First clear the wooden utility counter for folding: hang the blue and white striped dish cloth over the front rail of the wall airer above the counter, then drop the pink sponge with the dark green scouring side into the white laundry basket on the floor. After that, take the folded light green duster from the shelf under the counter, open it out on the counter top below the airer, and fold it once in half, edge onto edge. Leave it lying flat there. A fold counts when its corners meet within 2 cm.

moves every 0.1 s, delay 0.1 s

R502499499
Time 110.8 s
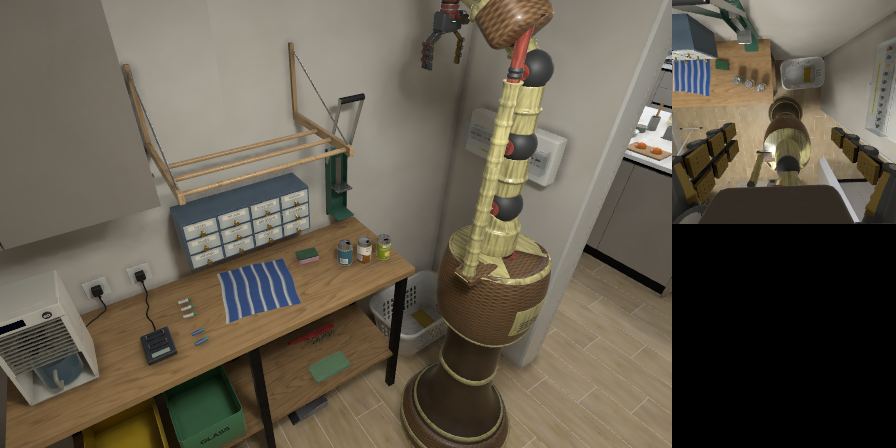C535 R597597638500600501584500554132e647581563

R502501499
R503506500e498508503
R503513500e498516503
R502520499e499521502
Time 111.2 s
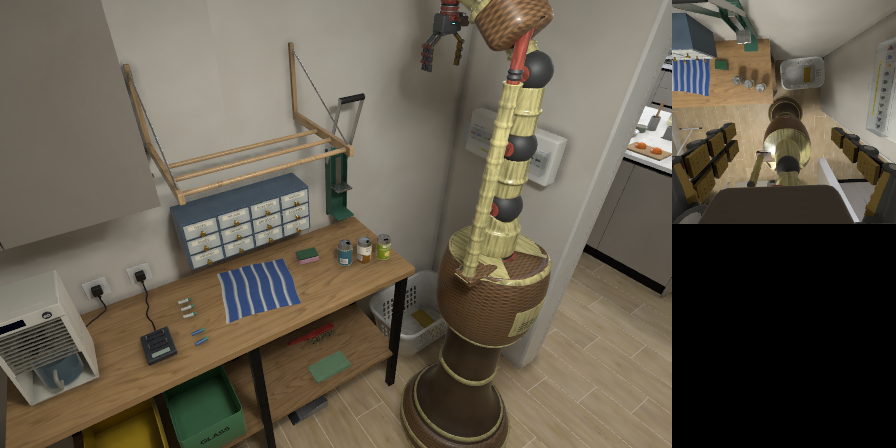C535 R597599638500600500584500554132e647582563

R502525499e500521500
R502524499e500521500
R502520500e499520502
R503517500e499520502
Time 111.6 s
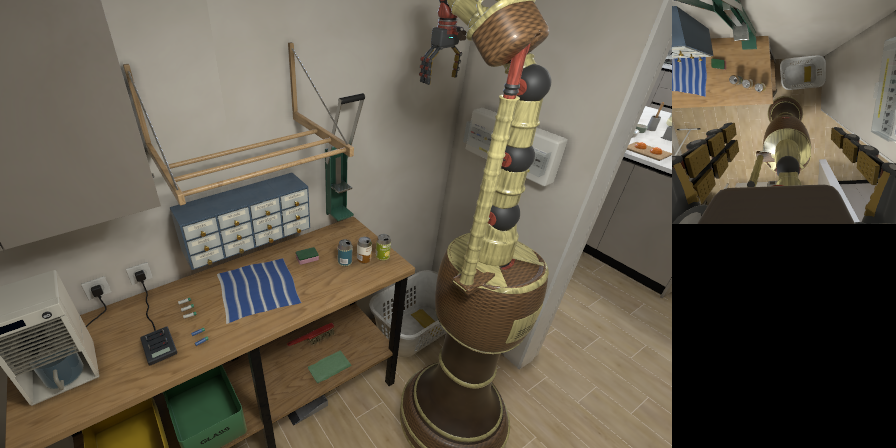C535 R597610637500600500584500554132e647591562

R503517499e499520502
R502517499e498520503
R502518499e498520503
R502519500e499520502
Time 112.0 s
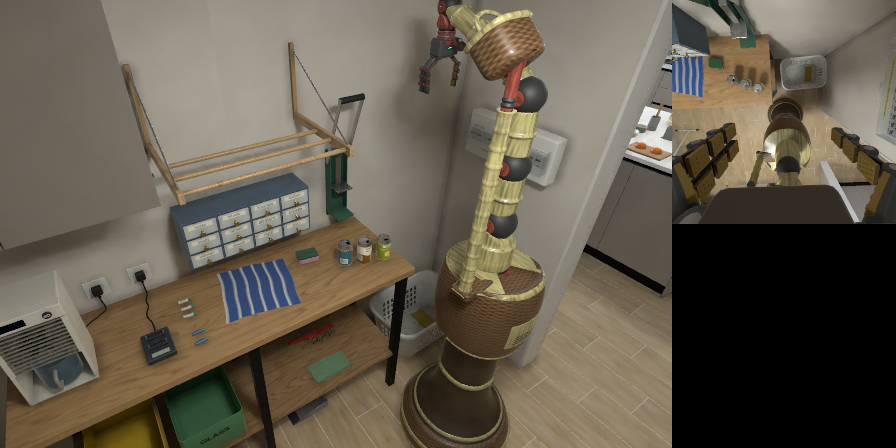C535 R597618637500600500584500554132e647600562

R502518500e499520502
R502515499e498520504
R503509499e497518505
hold
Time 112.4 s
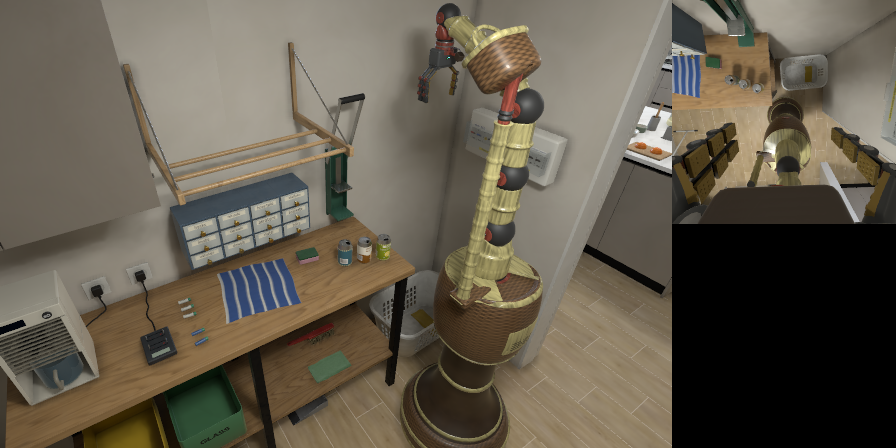C535 R597626637500600500584500554132e647608563

hold
hold
hold
hold
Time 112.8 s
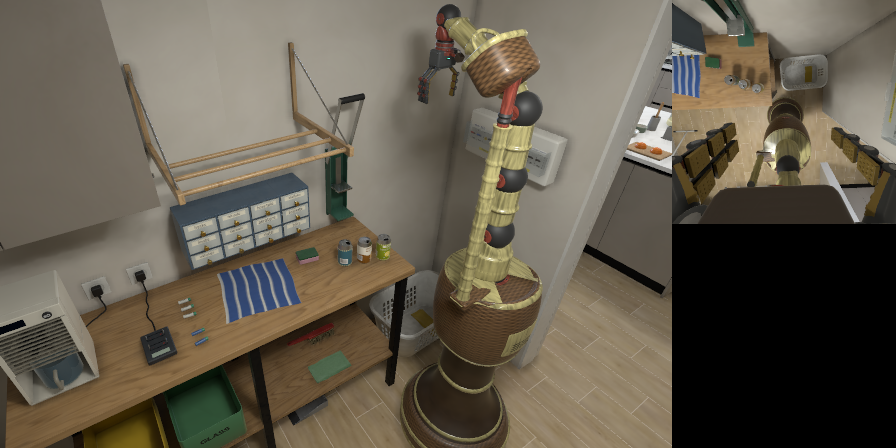C535 R597626637500600501584500554132e647611563

R495509492500500500460
R488519484500501500460
R481528476500501500460
R477533471500501501500
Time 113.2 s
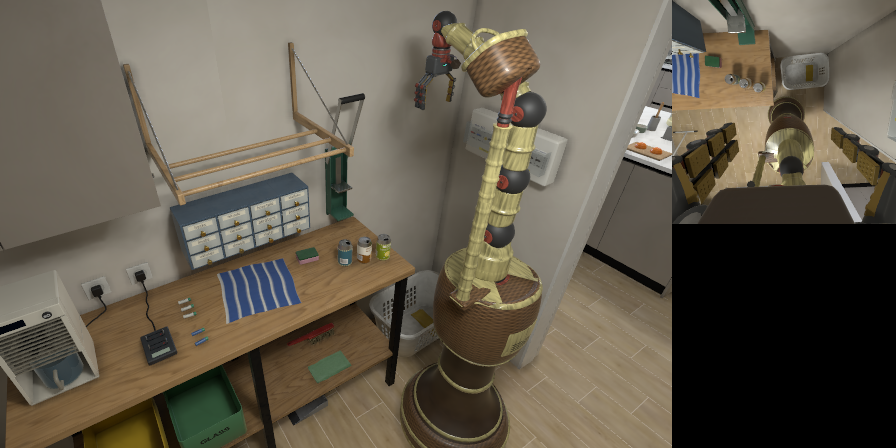C535 R593632633500600501584500554132e649610560

R475536469500501501500
R475536470500502501460
R476537470499502501460
R476537470499501502460
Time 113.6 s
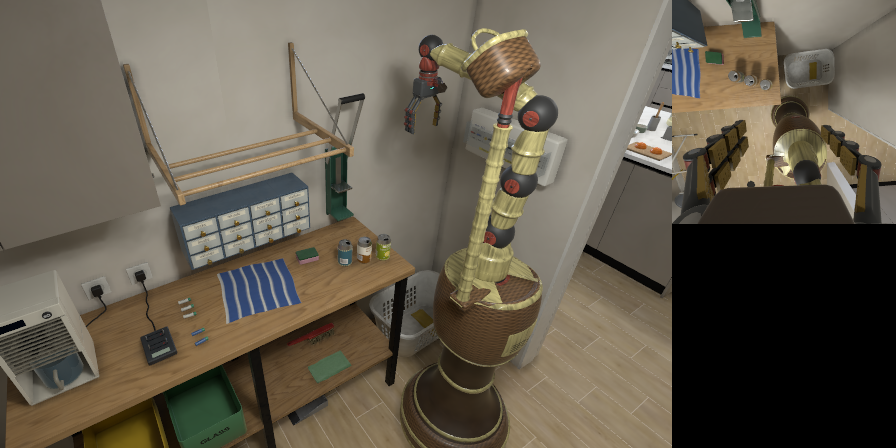C535 R581649620501600501586498551105e655611555

R475537470499501502460
R475537469499502502460
R475537469499502501468
R475537469
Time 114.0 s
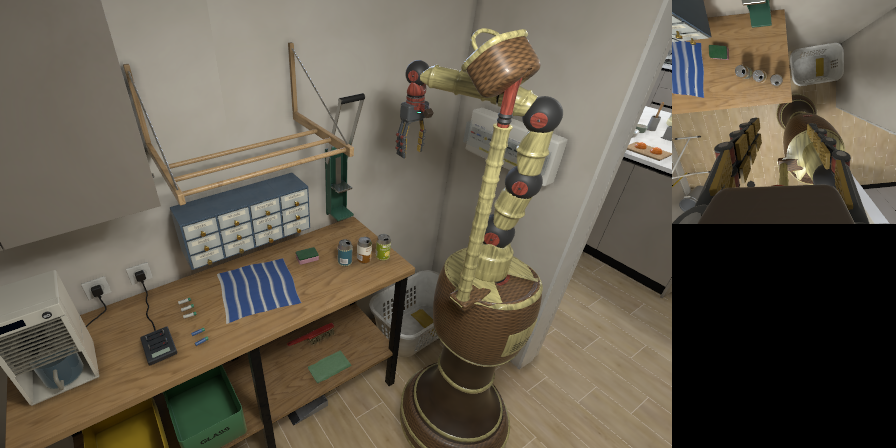C535 R570666607501600501587499549068e658611554

R475537470500501501500
R475537470500502502500
R475537469499502502500
R475538469
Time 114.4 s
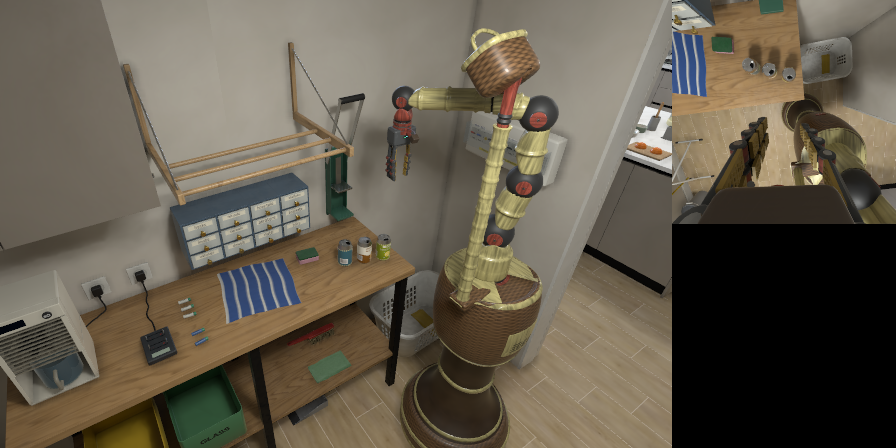C535 R558683593501600501588499547050e657612557

R475538470499502501500
R475537470
R475537470499502501500
R475537470
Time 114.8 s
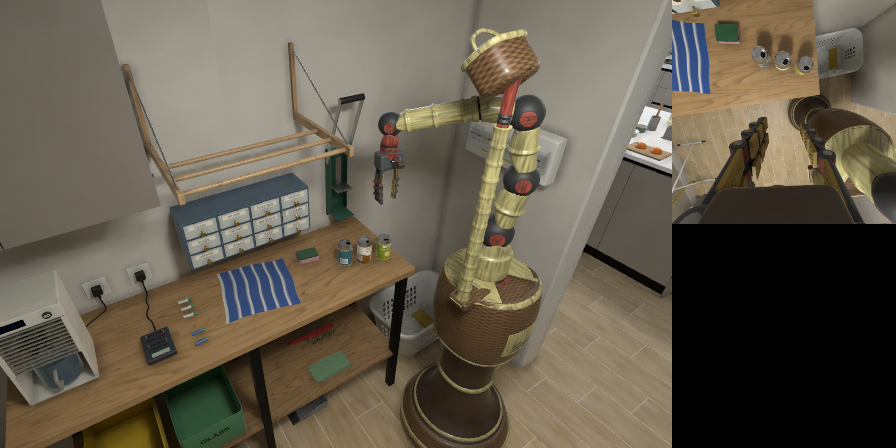C535 R547700580501600501589499545050e649612560

R475537470499501502500
R475537469499502502500
R475537469
R474537470500501501500
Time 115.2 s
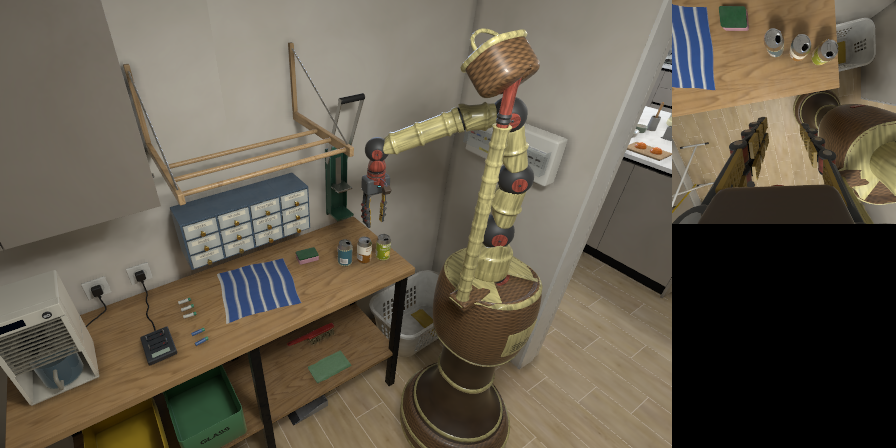C535 R536717567501600501591499542050e636614561

R474538470500502501500
R474538470499502501500
R474537470
R474537471499501502500
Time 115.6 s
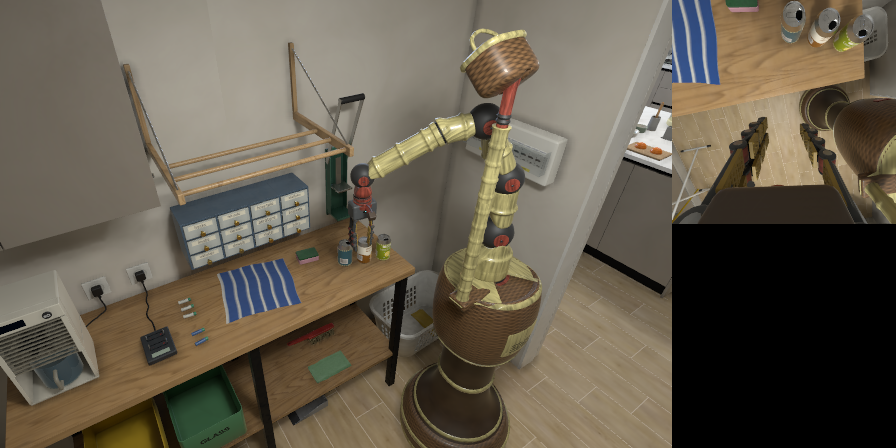C535 R524734554501600501591498540050e619618558

R473537472499502502500
R472538474499502501500
R468538480499502501500
R465539486500502502500
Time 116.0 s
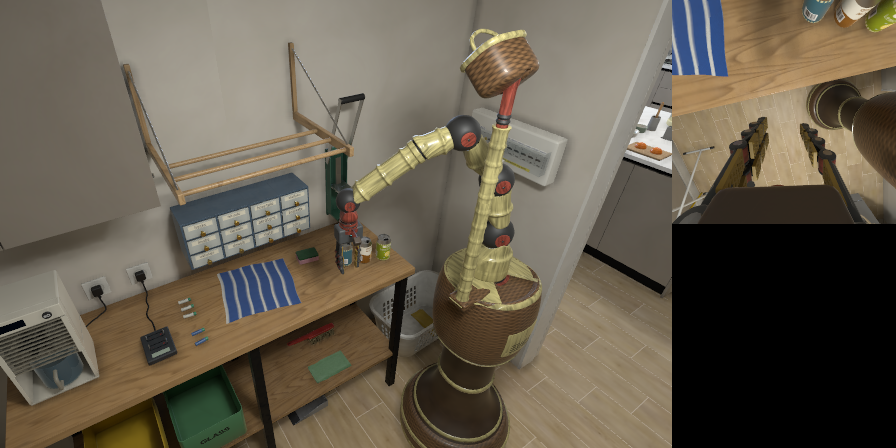C535 R511751542501600500592499538050e602625554

R462538494500502502500
R461536502499502501500
R459532512
R458528520
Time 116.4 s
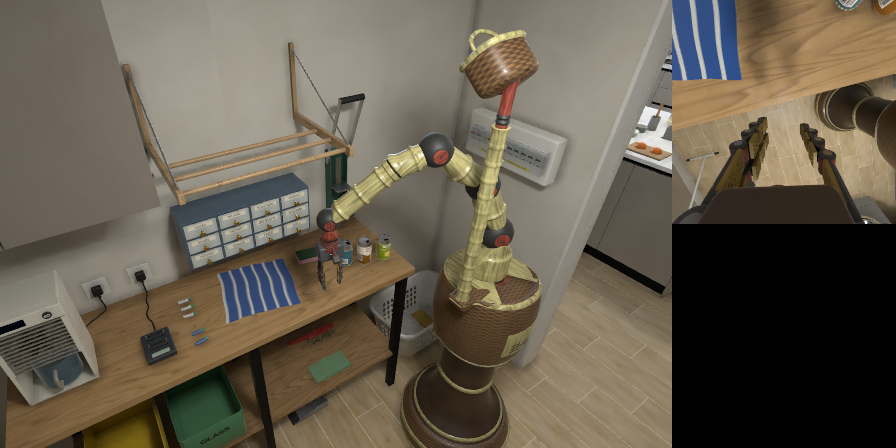C535 R494767540502600500593498536050e582638551

R459524527
R461521532
R463517536
R463514539
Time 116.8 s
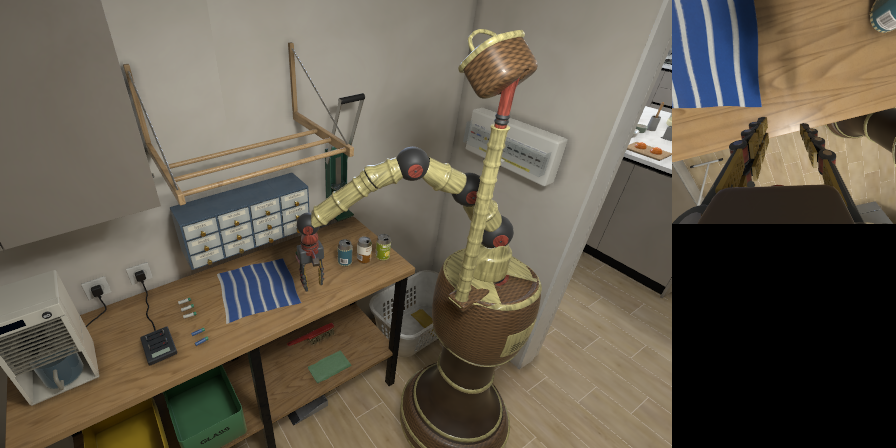C535 R476778551502600500593499536050e567652555

R464514541
R464514541
R464514541
R465514540
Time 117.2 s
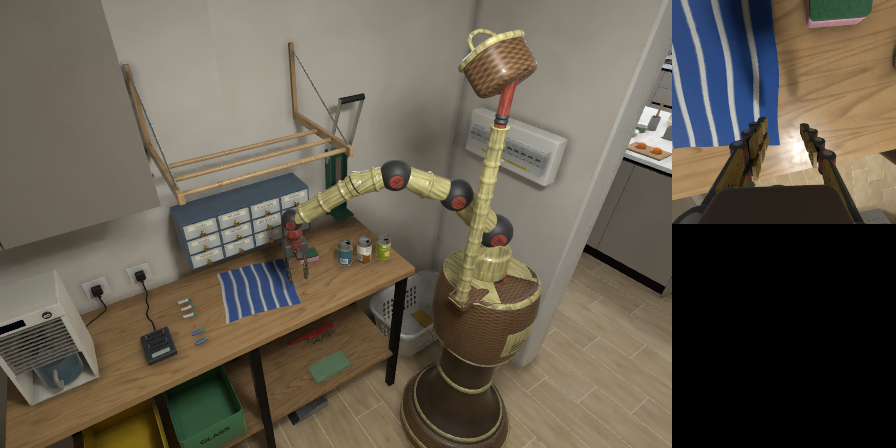C535 R460785568501600499593499536050e555666563

R468518537
R473522532
R484524521
R494521510
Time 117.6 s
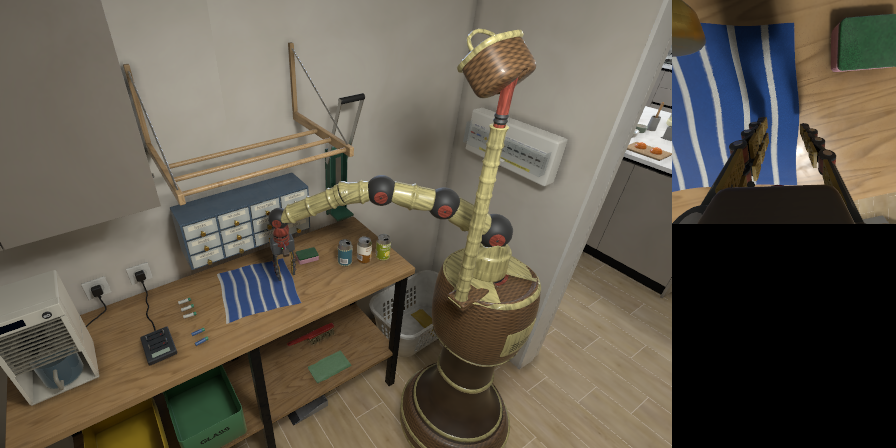C535 R446794583501600499593499536050e545686571

R500511502
hold
hold
hold
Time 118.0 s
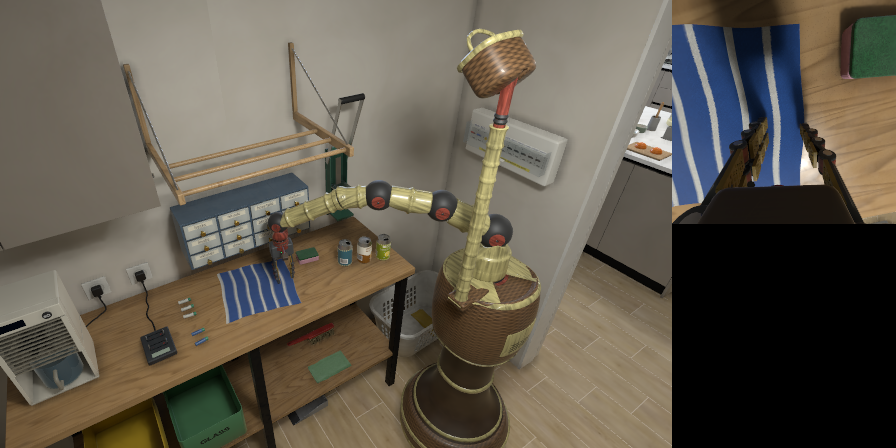C535 R445799584500600500593500536050e543692572

hold
hold
R503497500
hold
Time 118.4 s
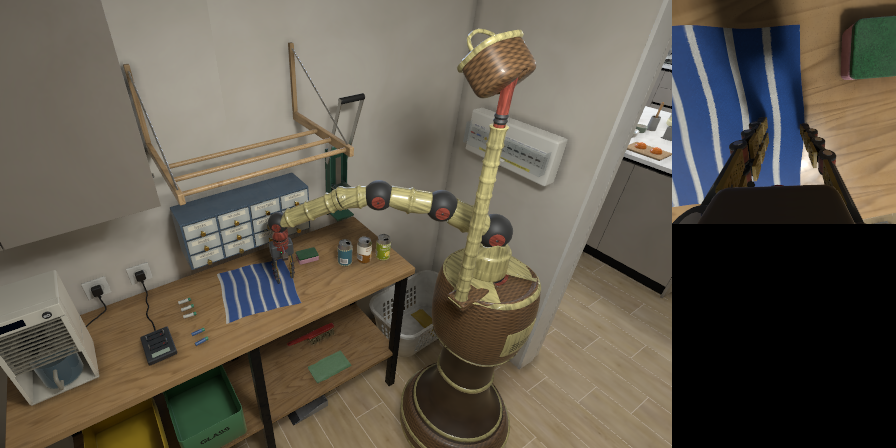C535 R445799584500600500593500536050e543692572

R503496499
hold
hold
hold
R502499500
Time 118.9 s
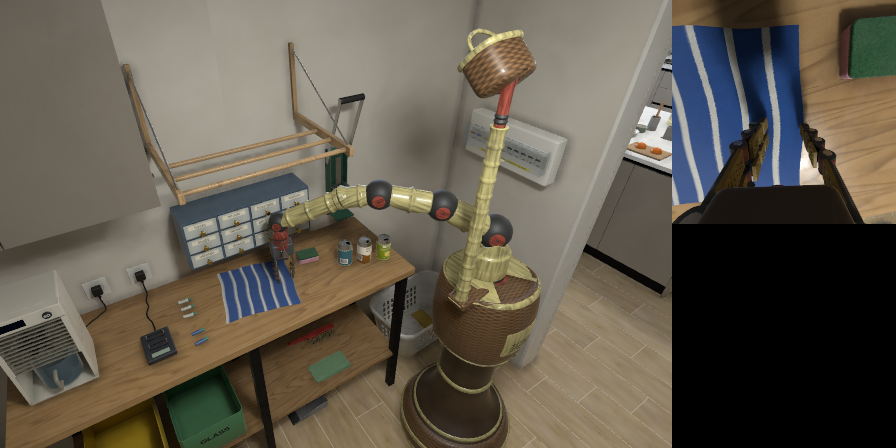C535 R445799584500600500593500536050e543691572

R501501500
R501502499
R501503499
R500502499
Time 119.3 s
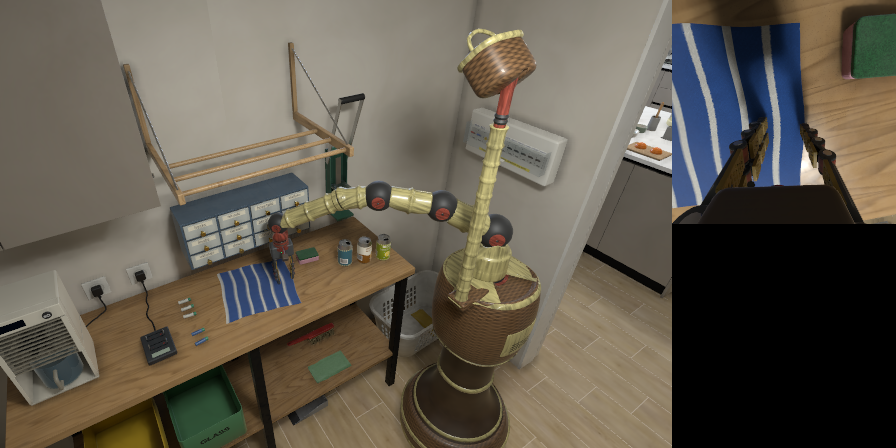C535 R445800584500600500593500536050e543692572

R500502499
R503498499
hold
R502498500
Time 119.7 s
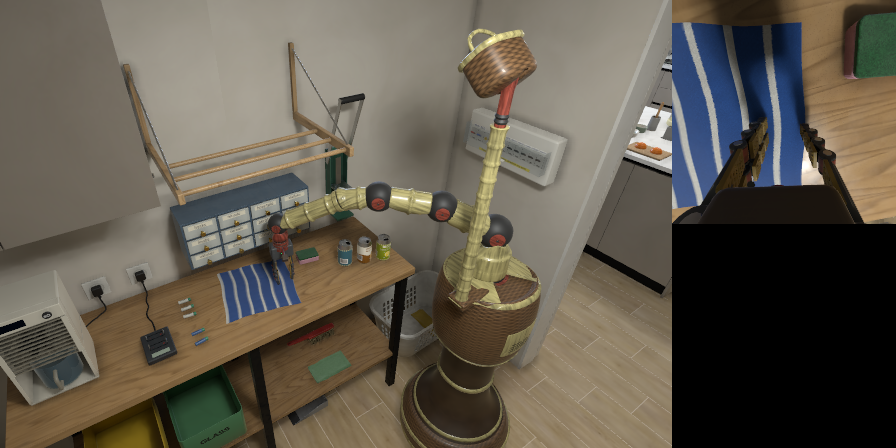C535 R445800584500600500593500536050e543693572

hold
hold
hold
R501499499
R501500499500500500490
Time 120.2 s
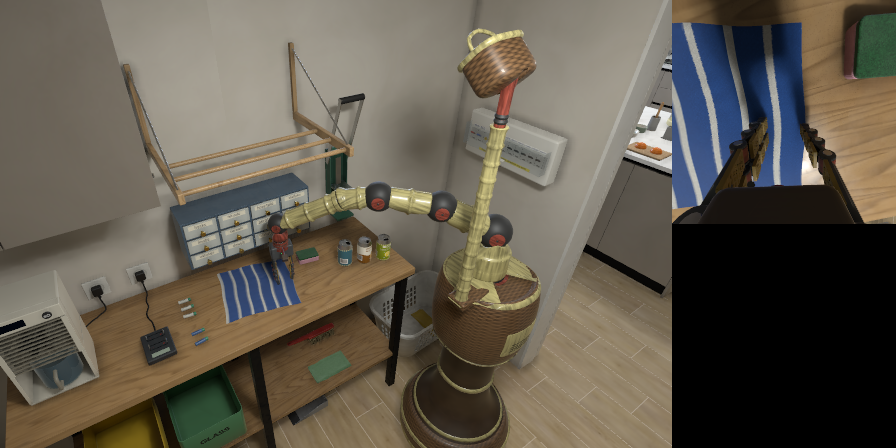C535 R445801584500600500593500536050e543693572

R502501499500500500490
R503501499500500500490
hold
hold
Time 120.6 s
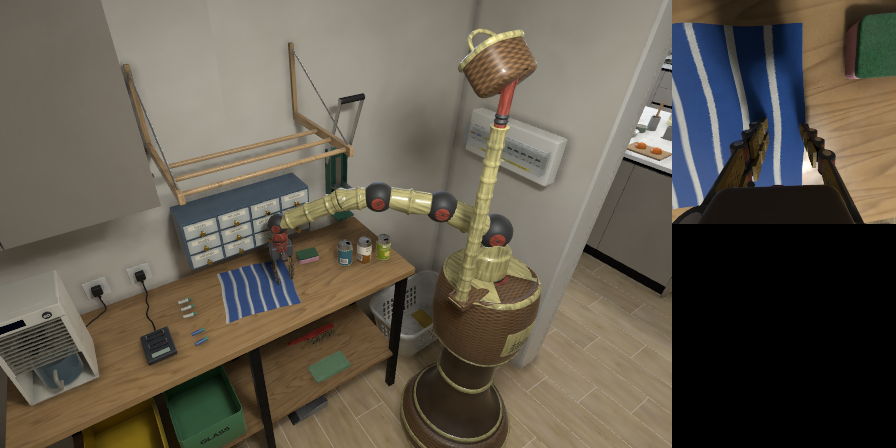C535 R444801584500600500593500536047e543694572

R503501500500500500490
R503501500500500500490
R504500500500500499490
R503500499500500500490
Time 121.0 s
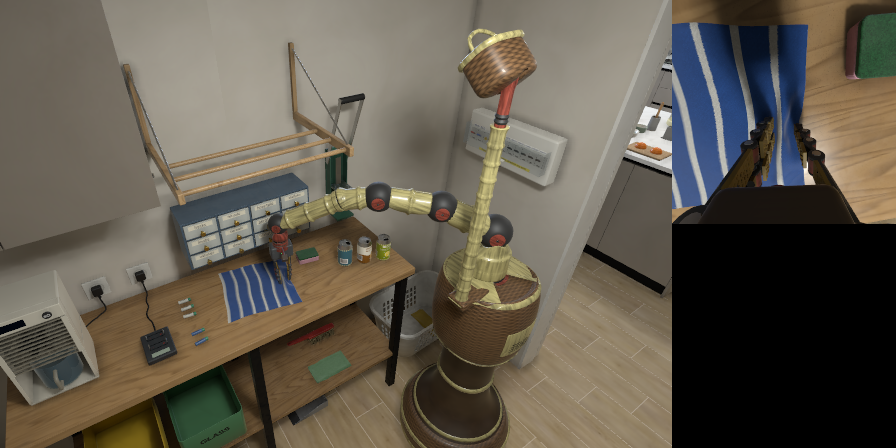C535 R444801584500600500593500536029e543693572

R502500499500500500490
R503500499500500500490
R503499500500500500491
R503499500500500500493
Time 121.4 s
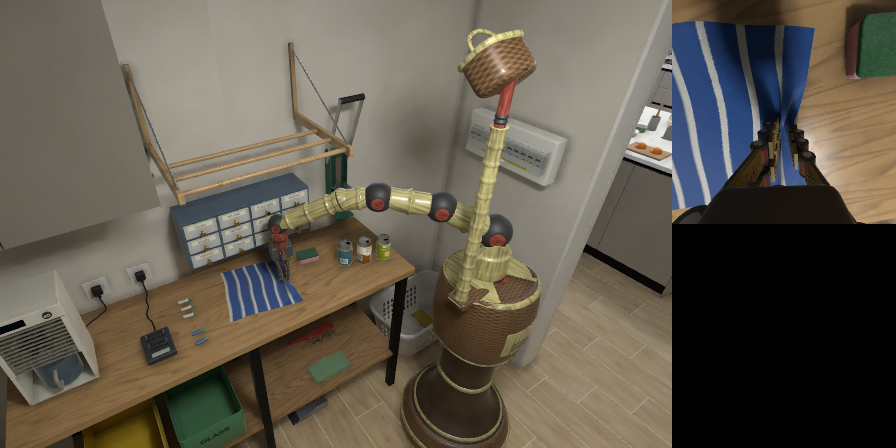C535 R444801584500600500593500536012e543694572

R503499500500500500495
hold
hold
R502498499
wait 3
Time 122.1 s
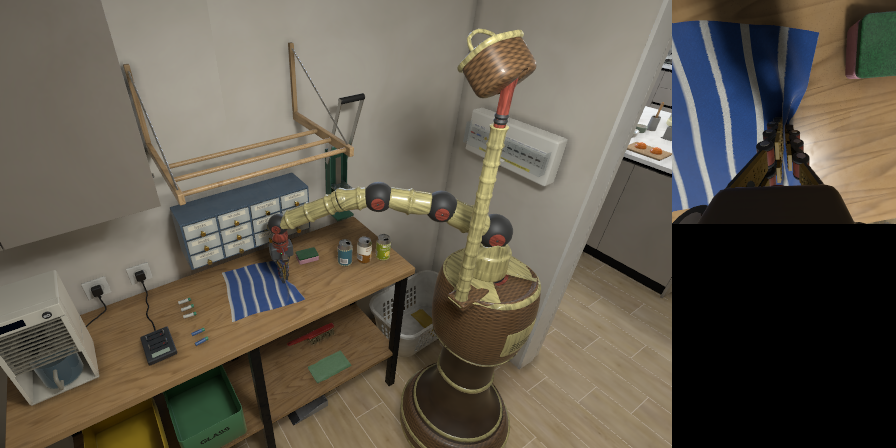C535 R444801584500600500593500536002e543694572

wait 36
R505486496
R507473491
R510462483
R515460474500499501500
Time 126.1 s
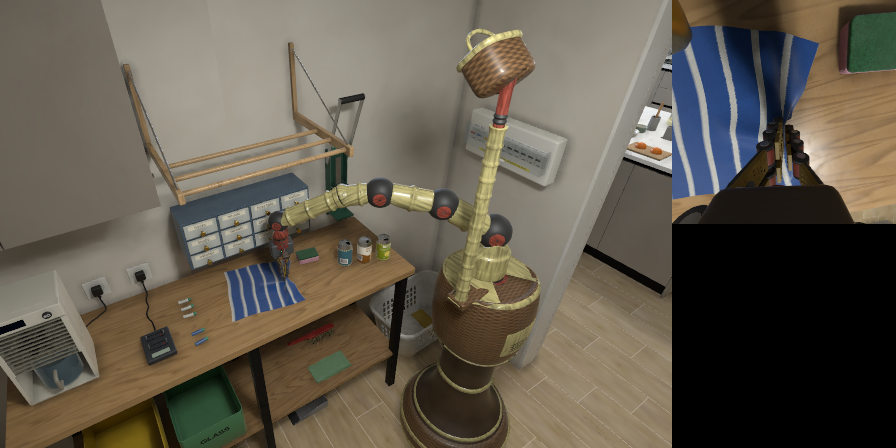C535 R446794581500600500593500535002e544688571

R517464465499499502500
R518471459499499502500
R519477456499499502500
R519477455499499503500
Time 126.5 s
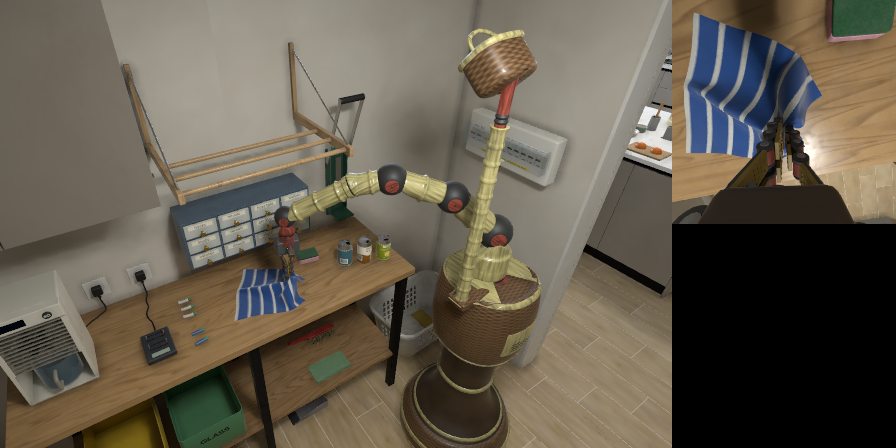C535 R453781565496600499593504537002e552671564

R520477455499499503500
R521477455498499502500
R519475456498498502500
R518472458498498503500
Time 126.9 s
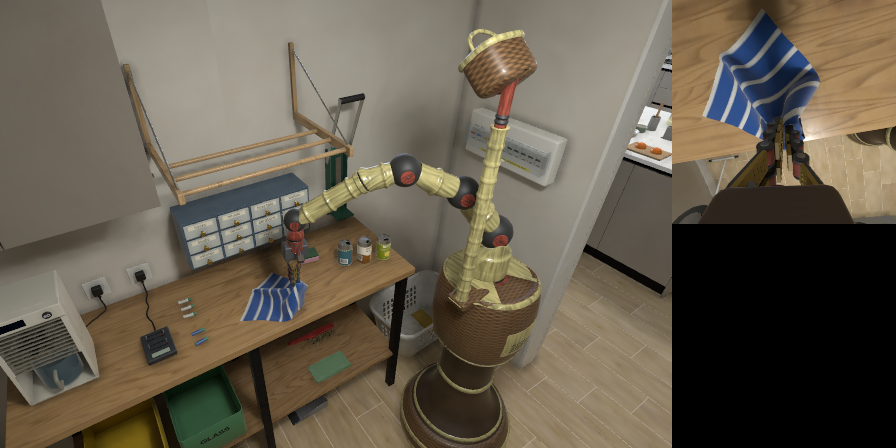C535 R462772546492600497592509538002e561658555

R516468460498499503500
R515463463498499503500
R512458467498499505500
R509455472497499507500
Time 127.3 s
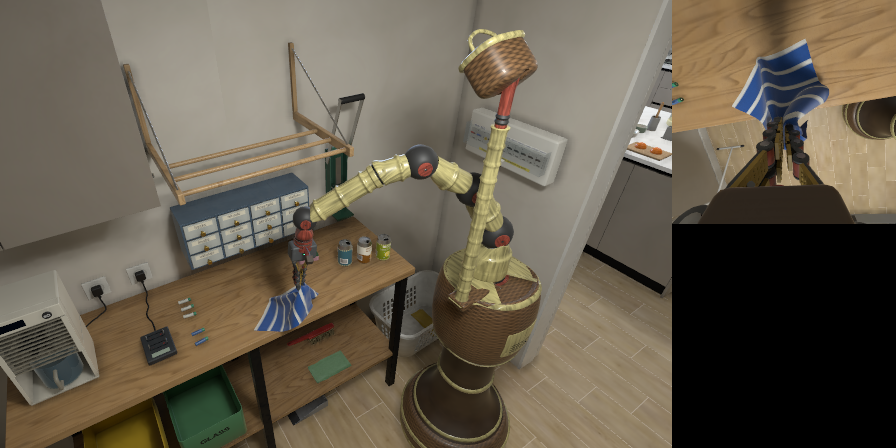C535 R468758529486599495591515540002e572647548

R506451477495500509500
R504449482494501510500
R501447487494500511500
R499446492495500511500
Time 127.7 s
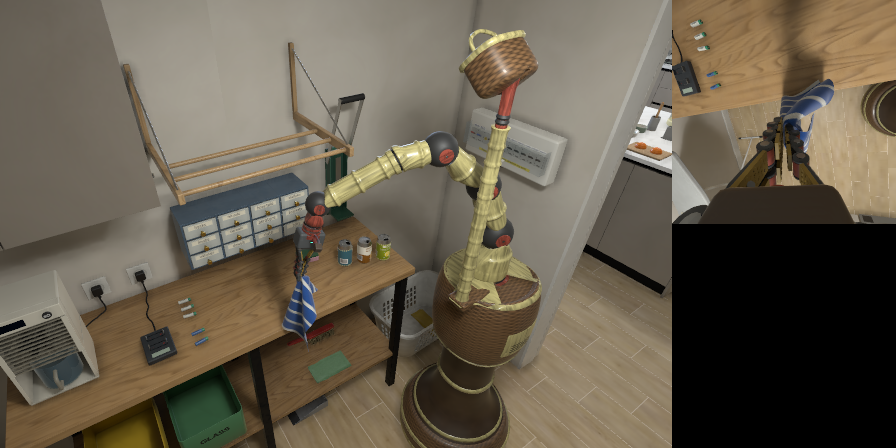C535 R470737520472595488587531538002e585635547

R497445495495501510500
R496446497496501509500
R496446498496500510500
R496446498495500510500
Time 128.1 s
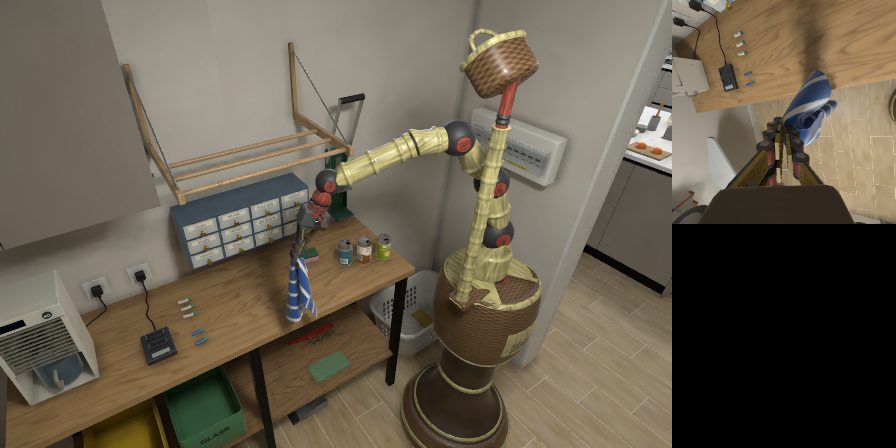C535 R468714518458589482582546535002e597627549

R497445498495501510500
R496444498496501510500
R496445498496500510500
R497446498495500510500
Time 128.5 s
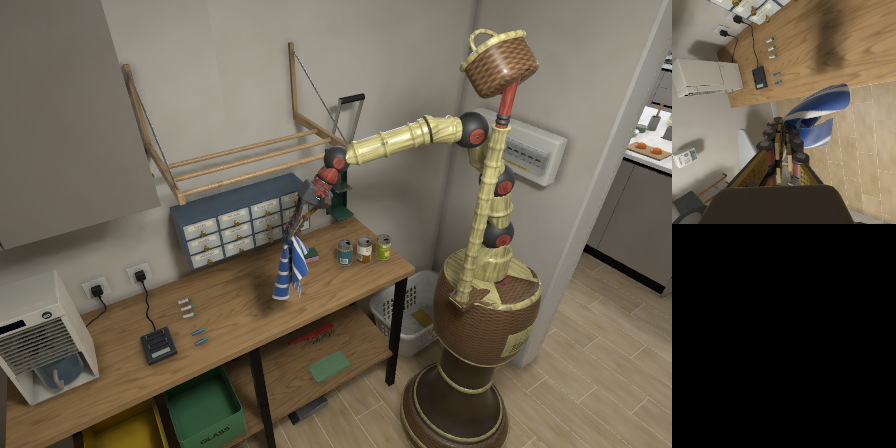C535 R466690517445580476574560530002e606622552

R497446498495501510500
R496444498496501510500
R496444498496500511500
R497446498495500511500
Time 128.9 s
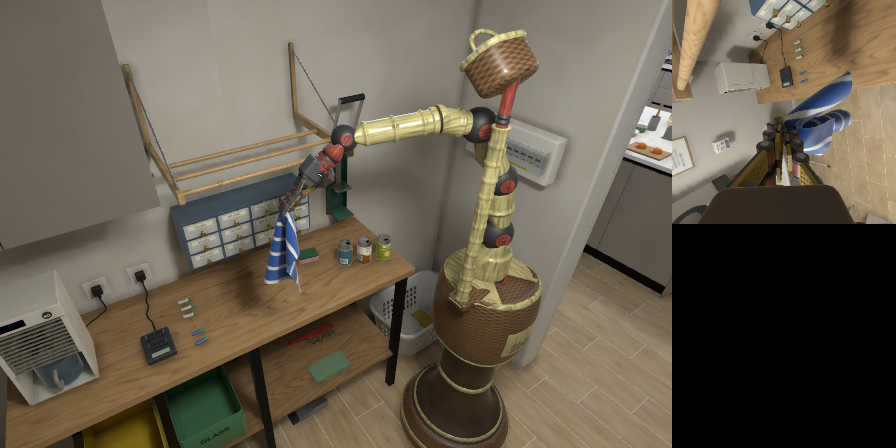C535 R464667516434569472564572525002e613619553

R497448498495501510500
R497450498496501509500
R498460498497500507500
R500472498498500506500
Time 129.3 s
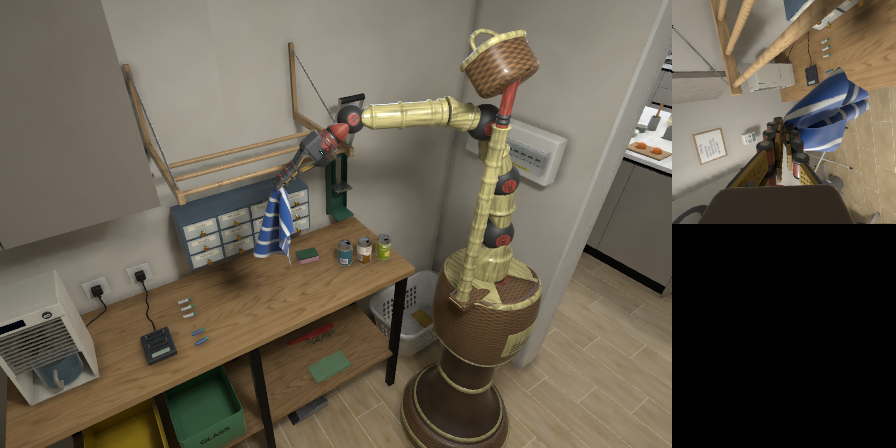C535 R462646516425557468554582520002e617617554

R501485499
hold
hold
hold
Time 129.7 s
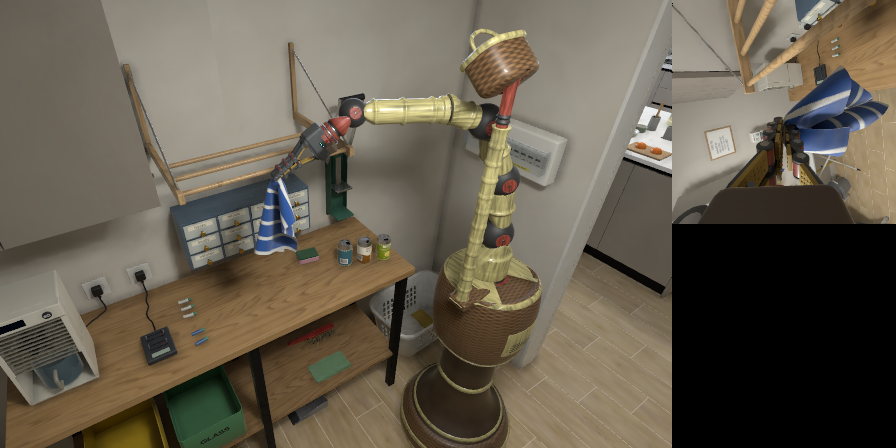C535 R462641515423554467551584519002e618617555

hold
hold
hold
R502497499
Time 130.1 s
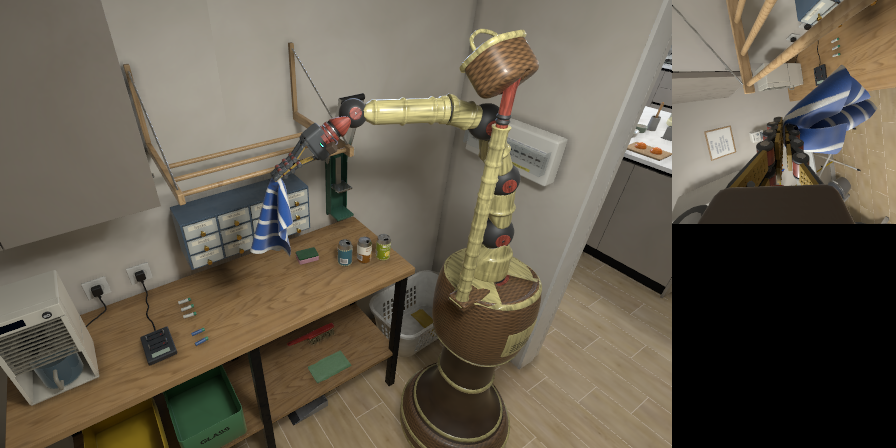C535 R462641515423554467551584519002e618616555

R502494499e494497499
R502489500e494491499
R502483500e495486499
R503480500e494483499
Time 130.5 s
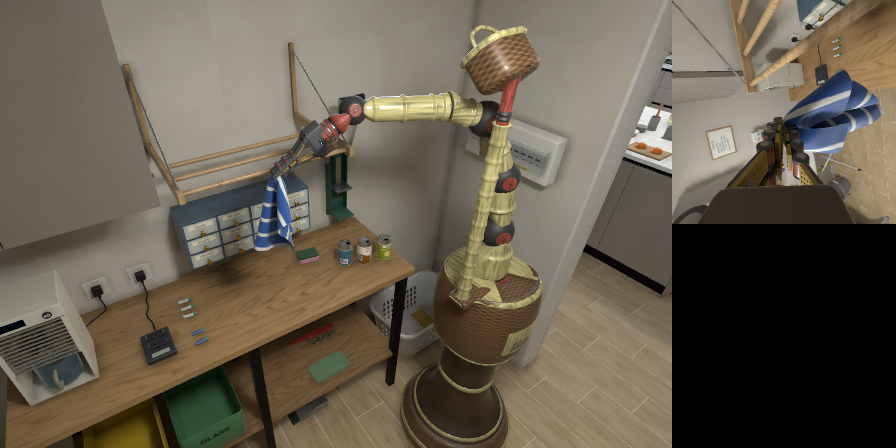C535 R462638515423554467551584519002e618614555

R503476499e494480499
R502472499e493479499
R502470499e493479499
R502474500e494479499
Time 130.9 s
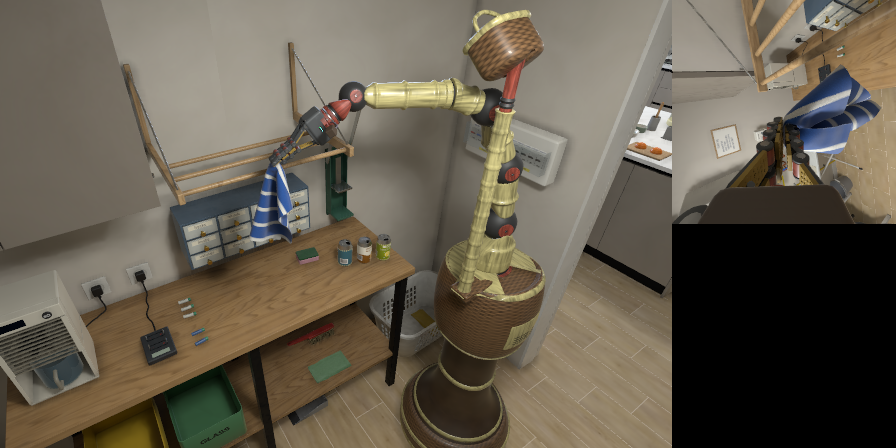C535 R462627515423554467551584518002e618605555

R503476500e494479499
R502476500e494480499
R502475499e494480499
R503476499e494480499
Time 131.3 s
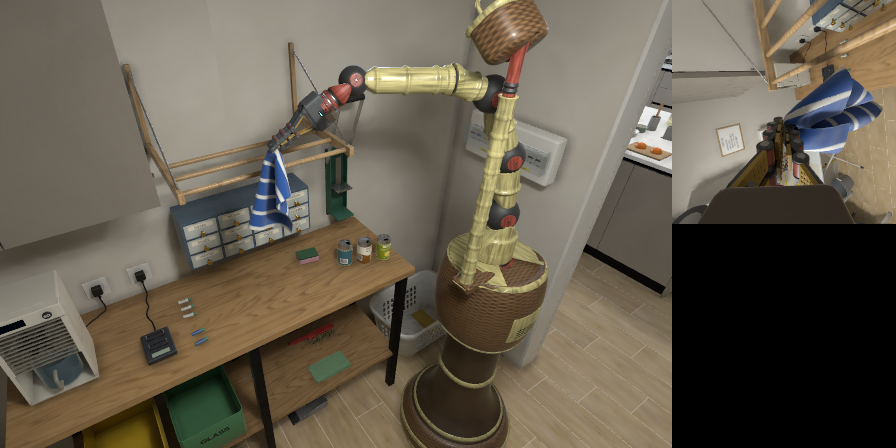C535 R462617515423554467551584519002e618595555

R503476499e494480499
R503476500e494480499
R502476500e494480499
R502477500e494480499
